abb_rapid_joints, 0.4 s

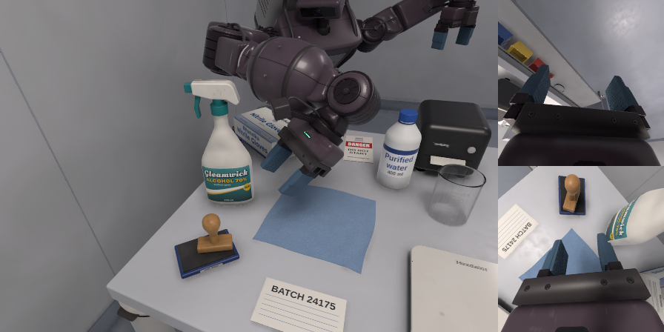R joints 144 70 -100 64 -111 107 96, 887 -452 123, -12 -69 -72, -95 -12 27, 51. L joints 82 119 -11 133 -58 92 -126, 553 315 194, 0 0 -100, 0 100 0, 94. Torso joints 21. Camera 1266 -631 422, -80 26 -55, 35 93 -7
T_ROB_R: MoveAbsJ [143.6,69.7,-100.1,64.3,-111.1,107.0,96.1], vmax, fine, tool0;
T_ROB_R: g_MoveTo 50.8;
T_ROB_L: MoveAbsJ [82.2,119.0,-10.6,132.7,-58.0,92.2,-126.0], vmax, fine, tool0;
T_ROB_L: g_MoveTo 94.0;
Set_torso [21.4];

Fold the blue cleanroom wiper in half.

T_ROB_R: MoveAbsJ [146.1,74.3,-97.5,73.9,-101.1,103.6,68.1], vmax, fine, tool0;
T_ROB_R: g_MoveTo 44.8;
T_ROB_L: MoveAbsJ [82.6,119.4,-10.7,132.7,-57.8,92.2,-126.2], vmax, fine, tool0;
Set_torso [20.1];
